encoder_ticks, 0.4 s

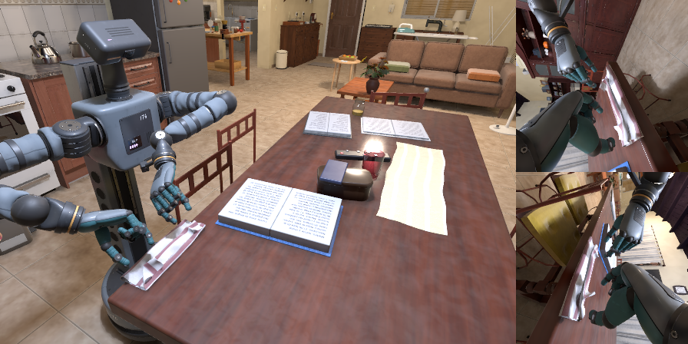R joints 74 99 -78 112 137 -41 -107, 422 -302 65, 67 5 -74, 8 99 14, 36, tips 15 12 124, 15 81 125, 6 44 74, -10 40 66, -22 39 59. L joints 102 6 -101 116 36 -63 38, 410 -147 64, 67 5 -74, -17 98 -9, 35, tips 15 -12 124, 15 -81 125, 6 -44 75, -10 -40 66, -21 -39 59. Torso joints 558. Camera 906 -600 568, -42 75 -50, 87 50 1
2885,3172,1161,3324,3612,1581,825,36,15,12,124,15,81,125,6,44,74,-10,40,66,-22,39,59,3203,2115,897,3363,2453,1326,2478,35,15,-12,124,15,-81,125,6,-44,75,-10,-40,66,-21,-39,59,558

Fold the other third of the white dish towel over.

2892,3069,1239,3228,3512,1408,1018,24,15,18,124,16,76,125,7,43,74,-10,40,65,-21,39,59,3203,2115,897,3363,2453,1326,2478,36,15,-12,125,15,-82,126,6,-44,75,-10,-40,66,-21,-39,59,558
